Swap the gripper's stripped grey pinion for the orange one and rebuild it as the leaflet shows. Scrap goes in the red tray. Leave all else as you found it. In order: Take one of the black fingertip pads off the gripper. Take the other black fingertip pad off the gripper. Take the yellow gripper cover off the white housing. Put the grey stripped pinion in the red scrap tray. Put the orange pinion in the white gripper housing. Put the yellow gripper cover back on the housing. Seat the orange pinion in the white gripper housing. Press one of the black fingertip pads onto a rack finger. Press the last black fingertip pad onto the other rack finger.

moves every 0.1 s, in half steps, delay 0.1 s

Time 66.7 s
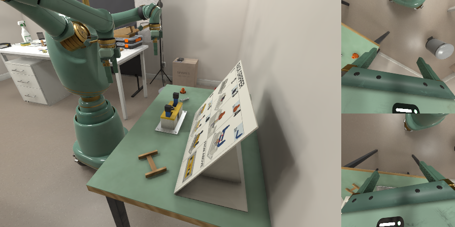C533 R437574438500600500493500600110e377489407 L476571533500600500493500600110e454520602

hold
B501498499
B504493495
B507486490
R501502496 L501500496 B511480485
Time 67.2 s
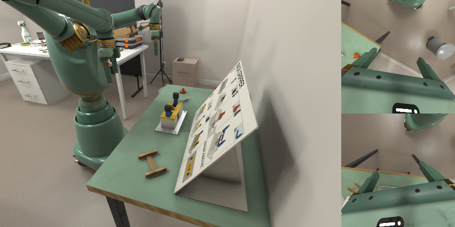C533 R437574436500600500494500600110e378489406 L477571530500600500494500600110e455520600

B515473481
B517467477
B520462473
B522458469
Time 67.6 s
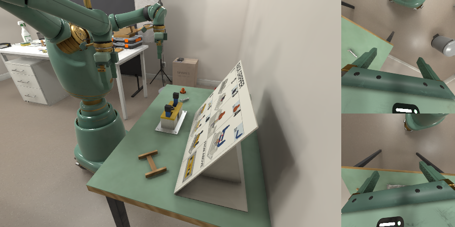C533 R438574419500600500500500600110e377489394 L485571511500600500500500600110e465520585

B524454467
B525451466
B526450464
B526450464
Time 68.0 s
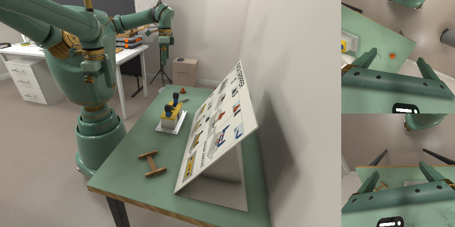C533 R439574393500600500509500600110e376489374 L494571479500600500510500600110e481520556

B525451465
B524452466
B523455468
B521460471
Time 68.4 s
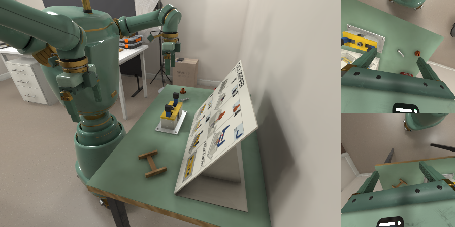C533 R436574365500600500520500598110e371489353 L500571445500600500520500598110e495520522

B519464474
B517470478
B513476483
B509483488
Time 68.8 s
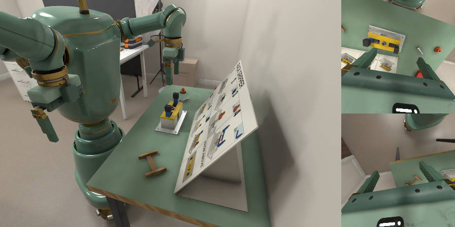C533 R433574345500600500527500596110e367489338 L502571421500600501527499596110e504520496

B506489493
hold
hold
hold
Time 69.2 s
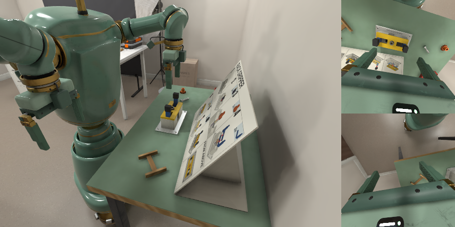C533 R432574340500600500528500596110e365489332 L502571415500600501529499596110e506520488

hold
hold
hold
hold
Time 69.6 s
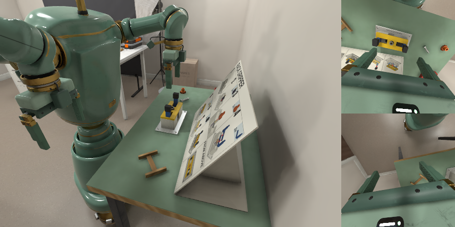C533 R431574341500600500528500596110e365489332 L502571415500600500528500596110e506520488

E504500
E523501
E555502
E589503
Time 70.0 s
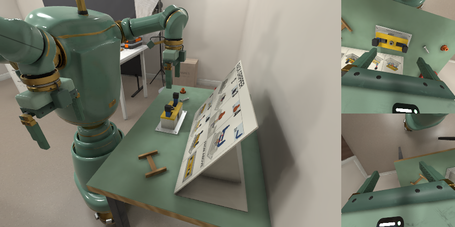C533 R431574341500600500528500596110e365489333 L502571415500600500528500596110e506520488

E613504
E621504
E609504
E580503
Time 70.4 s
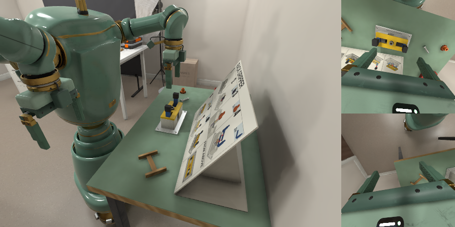C533 R431574341500600500528500596110e365489333 L502571415500600500528500596110e506520488

hold
hold
hold
hold
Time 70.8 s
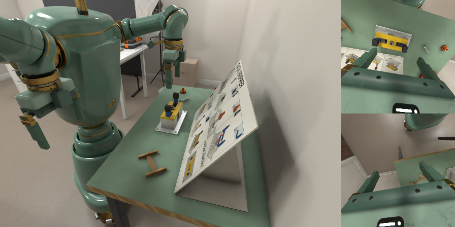C533 R431574341500600500528500596110e365489333 L502571415500600500528500596110e506520488

hold
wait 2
L498500501500502500496
L498500501500504500493
L501500502500508500500
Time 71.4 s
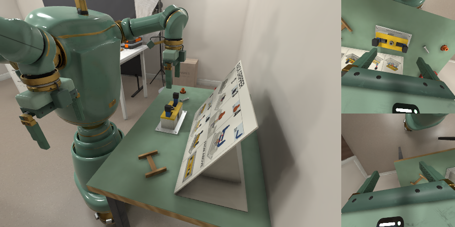C533 R431574341500600500528500596110e365489333 L502571415500600500529500596106e506520488

L501500502500510500496
L499502503500514500500
L499502503500518500497
L499502503500522500500
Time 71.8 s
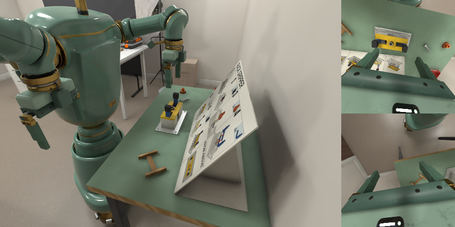C533 R431574341500600500528500596110e365489333 L502571415500600500536500593099e506521488

L499502503500524500496
L500504504500526500500
L500504504500528500497
L500504504500530500500
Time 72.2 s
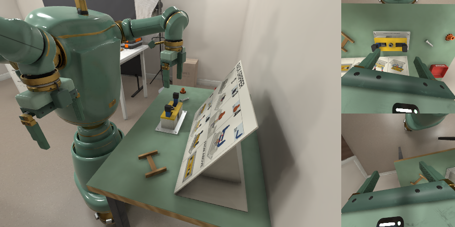C533 R431574341500600500528500596110e365489333 L502572416500600500552500586092e507523489

L500504504500532500496
L500504504500532500500
L498504505500534500497
L499504507500536500500e504524503
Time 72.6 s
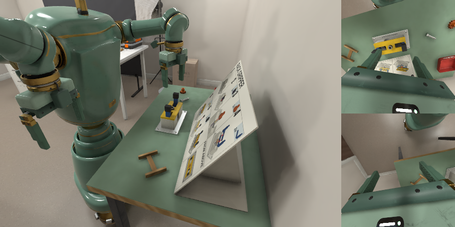C533 R431574341500600500528500596110e365489333 L502573417500600500570500571085e507526489

L499504507500536500496
L500504504500536500500
L500506504499536498497
L498506505500538500500
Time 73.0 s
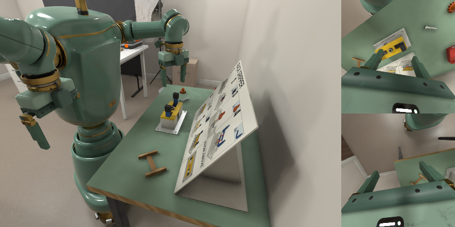C533 R432574341500600500528500596110e365489333 L502574419500600500586500550078e508531490

L498506505500536500496
L500504504500536500500
L500504504500534500497
L500504504500534500500e500522500
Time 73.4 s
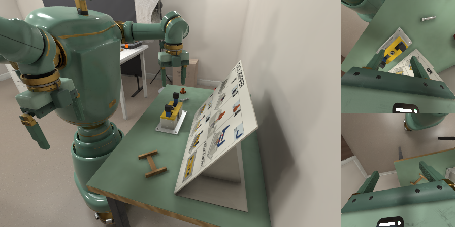C533 R431574341500600500528500596110e365489333 L502576420500600500597500525071e508535491

L500506504500532500496
L499506503500530500500
L499506503500530500497
L499504503502528499500
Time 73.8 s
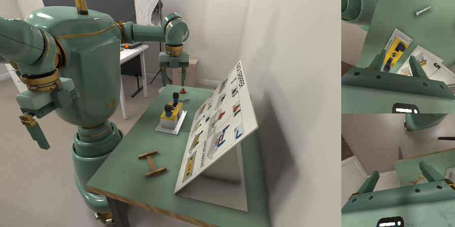C533 R431574341500600500528500596110e365489333 L502577421500600500600500501064e508539491

L500502504501524497496
L499502503500520500500
L500502504500518500497
L500502504500516500500
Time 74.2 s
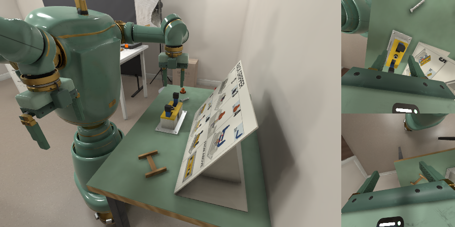C533 R431574341500600500528500596110e365489333 L502578422500600500598500482057e508541491

L499500503500514500496e500514500
L498500501500510500500
L498500501
L498498501500502500500
